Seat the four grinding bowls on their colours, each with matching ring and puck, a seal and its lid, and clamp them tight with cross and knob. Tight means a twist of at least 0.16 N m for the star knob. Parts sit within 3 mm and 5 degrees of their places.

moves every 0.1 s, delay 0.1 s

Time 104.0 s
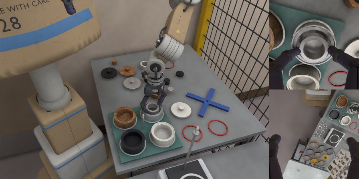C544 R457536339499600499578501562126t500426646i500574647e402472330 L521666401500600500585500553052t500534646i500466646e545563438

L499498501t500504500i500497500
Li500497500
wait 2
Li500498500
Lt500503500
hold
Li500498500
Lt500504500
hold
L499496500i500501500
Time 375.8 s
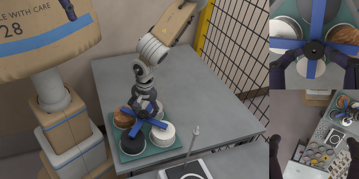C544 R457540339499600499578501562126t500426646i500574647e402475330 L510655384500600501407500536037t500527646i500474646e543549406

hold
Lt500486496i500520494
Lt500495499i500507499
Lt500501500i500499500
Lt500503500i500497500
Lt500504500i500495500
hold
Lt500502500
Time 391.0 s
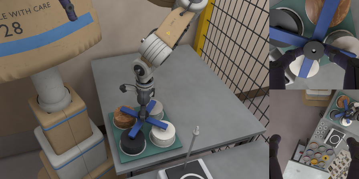C544 R457540339499600499578501562126t500426646i500574647e402475330 L511655383501600500518500598036t500526645i500474646e543561416

L498498499500549500500
L498498499500550500500
L498498499500551500500e501492494
L498498500500550500500
L498498500500550500500
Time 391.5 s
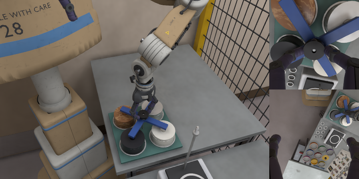C544 R457540339499600499578501562126t500426646i500574647e402475330 L510655382500600500587500549036t500526646i500474646e544558413

L498498500500551500500
L497498500500550500500e500492494
L498498500500551500500
L498498501500551500500
L498498501500551500500
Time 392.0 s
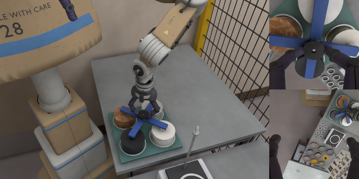C544 R457540339499600499578501562126t500426646i500574647e402475330 L509655382500600500592500462036t500526645i500474646e544555411

L498498500500551500500
L498498500500550500500e499492494
L498498501500550500500
L498498501500550500500
L498498501500549500500
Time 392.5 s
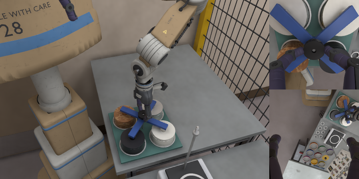C544 R457540339499600499578501562126t500426646i500574647e402475330 L508655383499600500527500404036t500526645i500474646e543552408

L498498501500551500500e500499500
L498498501500551500500
L498498500500550500500
L498498500500550500500e501501500
L498498500500550500500
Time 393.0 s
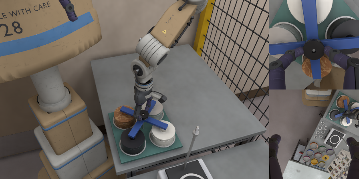C544 R457540339499600499578501562126t500426646i500574647e402475329 L508655384499600501441500419036t500526645i500474646e543550407

L498498501499551500500
L499498500499551500500e500500502
L501498497499550500500
L501499494499547500500
L501498490498542500500
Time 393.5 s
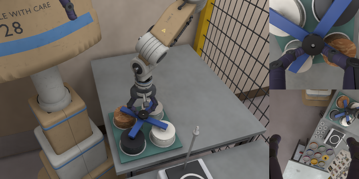C544 R457540340499600499578501562126t500426646i500574647e402475330 L509655387500600502400500495030t500522645i500476646e543551408

L499498488498533500500
L498498491499523500500
L497498493499513500500
hold
L496498493
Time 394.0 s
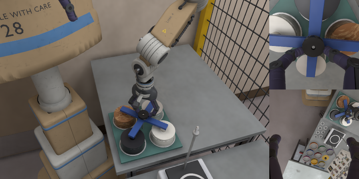C544 R458540339499600499578501562126t500426646i500574647e402476330 L511655386500600503407499537034t500525645i500474646e543549406

hold
Lt500488496i500519494
Lt500496499i500507499
Lt500501500i500499500
Lt500503500i500497500
Lt500504500i500496500
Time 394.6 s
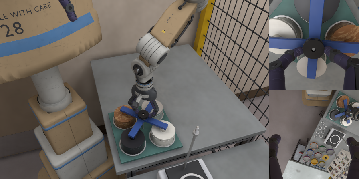C544 R457540338499600499578501562126t500426646i500574647e402476330 L510655384500600501407500538039t500527645i500472647e543549406

L499499500499500500500t500507500i500494499
Li500495500
Li500497500
L499498501
Lt500501501
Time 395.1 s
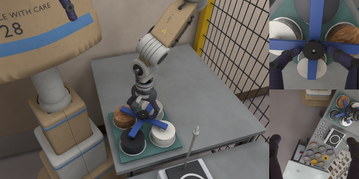C544 R457540339499600499578501562126t500426646i500574647e402475330 L510655384500600500407500538051t500534645i500466647e543549406

hold
hold
hold
L499499501500491500500
L499499501500481500500
L499499500500470500500
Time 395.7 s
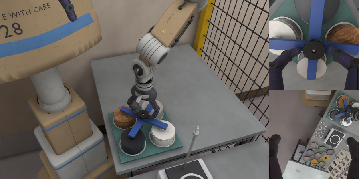C544 R457540339499600499578501562126t500426646i500574647e402475330 L510655384500600500406500534052t500535646i500466647e543549407

L498498500500462500500
L498498500500455500500
L499498500500452499500
L499499500500454499500
L499499500500459500500
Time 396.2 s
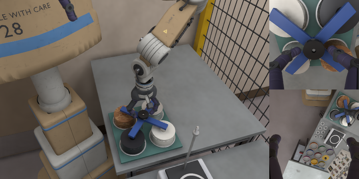C544 R457540339499600499578501562126t500426646i500574647e402475330 L509655384500600501406500466052t500535646i500466647e544552409

L499499501500469500500
L499498501500479500500
L498498500500489500500
hold
hold
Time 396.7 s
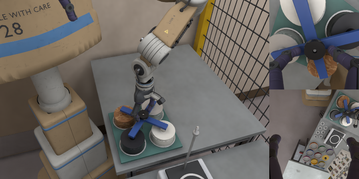C544 R457540339499600499578501562126t500426646i500574647e402475330 L509655384499600500434500425052t500535646i500466647e544554411

hold
Lt500495500i500505500
hold
Lt500494500i500505500
Lt500494500i500505500
Lt500494500i500505500
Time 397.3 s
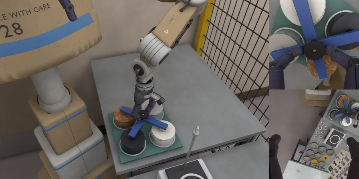C544 R457540339499600499578501562126t500426646i500574647e402475330 L509655384499600500434500425043t500530646i500470647e544554411

Lt500499500i500505500
Lt500495499i500505499
Lt500487496i500518495
L499499501t500478492i500528489
Lt500476491i500532487
Lt500476491i500532487
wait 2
L499498501500502500500
L499498500500505500500
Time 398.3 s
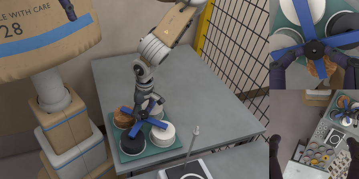C544 R457540339499600499578501562126t500426646i500574647e402475330 L509655384499600500434500425035t500527646i500475646e544554411

L499499500500506499500
L499498501500507499500
L499498501500507500500
L499499501500507500500
L499498501500505500500
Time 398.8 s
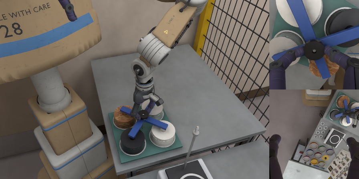C544 R457540339499600499578501562126t500426646i500574647e402475330 L509655384499600500427500432035t500527646i500474646e544554411

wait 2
Lt500482494i500524491
Lt500494499i500509498
Lt500501500i500499500
Lt500503500i500497500
Lt500504500i500495500
Lt500508499i500491500
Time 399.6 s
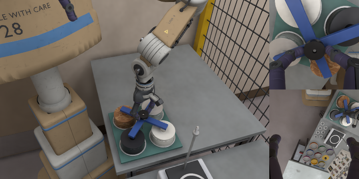C544 R457540339499600499578501562126t500426646i500574647e402475330 L509655384499600500425500434040t500529647i500473647e544554411

Li500493500
Lt500504500
Lt500500501
L499496500t500499500
L499492500
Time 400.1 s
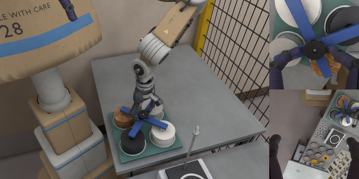C544 R457540339499600499578501562126t500426646i500574647e402475330 L509655384499600500424500435055t500537646i500465647e544554411

L499485500
L499481500
L499479501
L498480501
L498482501e501485497
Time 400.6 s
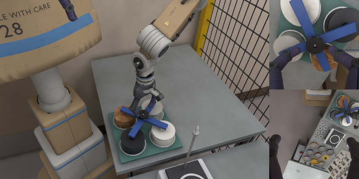C544 R457540339499600499578501562126t500426646i500574647e402475330 L509648384499600500424499434054t500536646i500465647e545549411

L498485500
L499488500
L499491500
hold
hold
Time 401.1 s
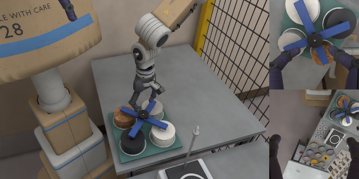C544 R457540339499600499578501562126t500426646i500574647e402476331 L509642384499600500424499435054t500536646i500465647e546544411

hold
L498498501501499500500t500512500i500488500
L499497503500497500500t500524500i500476500
L501497504500495500500t500534500i500466500
L503497506500494500500t500526501i500470500
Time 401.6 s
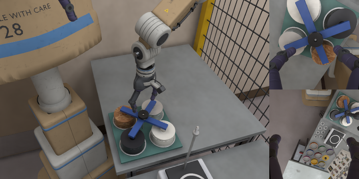C544 R457540339499600499578501562126t500426646i500574647e402476331 L509641385499600500426500432085t500552646i500450647e546543411

L504497508500492500500t500515500
L505496511500490499500t500508499i500493499
L506496513500487499500t500504499
L507495514500485500500t500502500
L509495515500484500500t500499500
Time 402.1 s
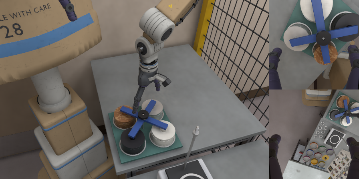C544 R457540339499600499578501562126t500426646i500574647e402476331 L513640390500600500440500420126t500576646i500426647e548543417

L510495517500483500500t500499500
L509494518501482500500
L509494519501481500500
L509494519500481500500
L510494518500482499500
